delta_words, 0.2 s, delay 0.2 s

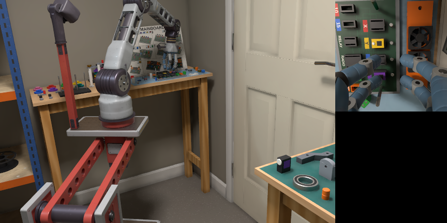R -13 373 1969, -13 99 -6, -42 0 91, 26, tips 18 -21 147, 18 21 147, -18 22 147, -18 -23 148. Base. Camera 1272, -2 32 95, 100 6 0

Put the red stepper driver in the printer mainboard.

R up 7 tipaway 0 close 1t500500500i500500500m500500500r500502499 B500500500
